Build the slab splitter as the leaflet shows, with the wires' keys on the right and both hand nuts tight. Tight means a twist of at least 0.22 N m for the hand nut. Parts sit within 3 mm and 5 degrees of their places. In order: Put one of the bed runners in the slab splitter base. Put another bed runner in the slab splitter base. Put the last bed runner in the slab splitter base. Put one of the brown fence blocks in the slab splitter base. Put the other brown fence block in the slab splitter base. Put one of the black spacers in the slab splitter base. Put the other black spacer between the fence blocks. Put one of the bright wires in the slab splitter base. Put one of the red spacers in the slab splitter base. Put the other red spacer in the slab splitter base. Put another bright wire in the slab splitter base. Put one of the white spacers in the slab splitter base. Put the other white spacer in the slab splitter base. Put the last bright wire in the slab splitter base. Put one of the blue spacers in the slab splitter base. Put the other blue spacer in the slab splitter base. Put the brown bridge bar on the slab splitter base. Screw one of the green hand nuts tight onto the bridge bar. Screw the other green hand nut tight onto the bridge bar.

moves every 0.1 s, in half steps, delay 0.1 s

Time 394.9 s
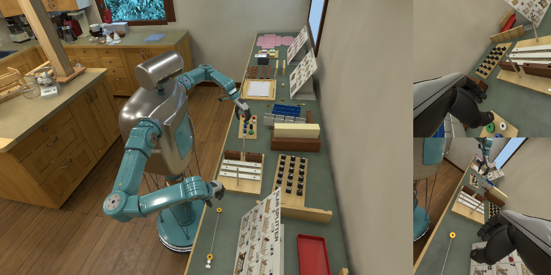C539 R490702402500600500563500577032t515523625i521571626m504570625e409670378 L536711556500600500418500557032t515477624i521430625m504430625e481664634

L525516542500466500500
L528520541501466498500
L529522539501464498500
L529524539500464500500
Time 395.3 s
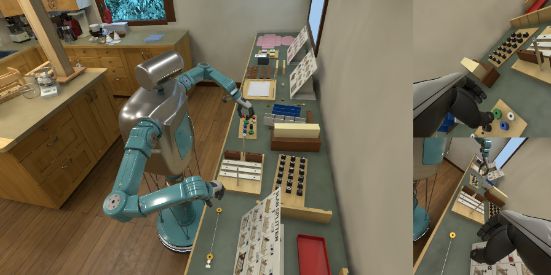C539 R490702402500600500563500577032t515523625i521571626m504570625e409670378 L542714565500600500406500534032t515477624i521430625m504430625e479663635

L527526538500464500500
L527530538502466501500
L525532537503466499500
L522536534501464498500e510516491
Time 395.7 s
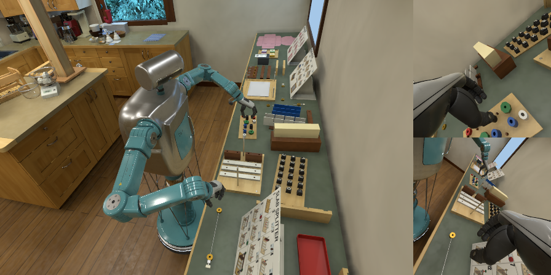C539 R490702402500600500563500577032t515523625i521571626m504570625e409670378 L548720573500600500400500508032t515477624i521430625m504430625e480665634

L522538529501464498500
L521540527500466500500
L517544525502468501500
L514548517502478501500
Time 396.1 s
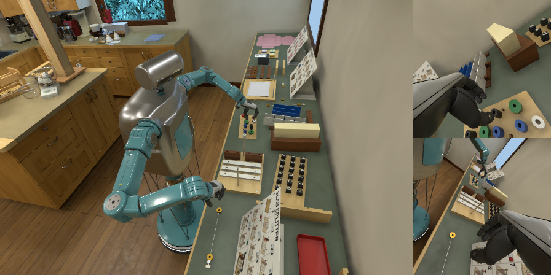C539 R490702402500600500563500577032t515523625i521571626m504570625e409671378 L553728580500600500402500482032t515477624i521430625m504430625e482670632

L510550511
L505534504501498498500
L502512501
hold
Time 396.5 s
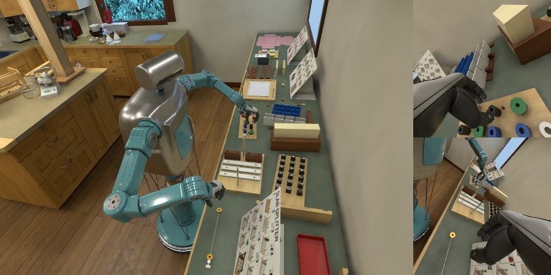C539 R490702402500600500563500577032t515523625i521571626m504570625e409671378 L555737583500600501404500473032t515477624i521430625m504430625e483675630

hold
hold
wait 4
L500512500
L500524500
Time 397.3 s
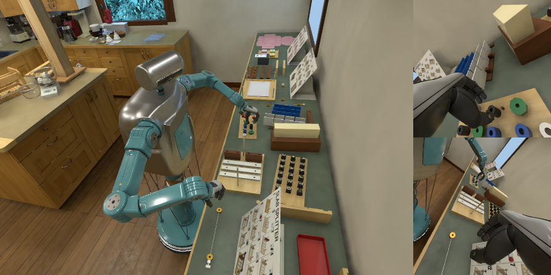C539 R490702402500600500563500577032t515523625i521571626m504570625e409671378 L555737583500600501404501473032t515477624i521430625m504430625e483675630

L500528500
L500528500
L500528500497502501500
L498526499
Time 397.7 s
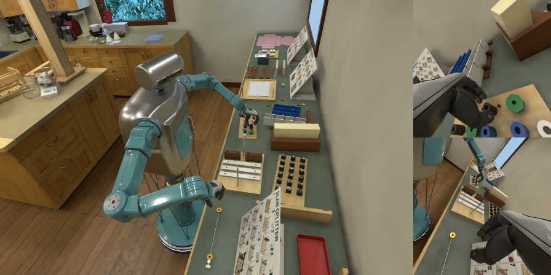C539 R490702402500600500563500577032t515523625i521571626m504570625e409671378 L555743583500600501404500473032t515477624i521430625m504430625e483678629

L500516500500500500500
L500506500
hold
Lt500497500i501502500m500502500
Lt500495500i501505500m500505500
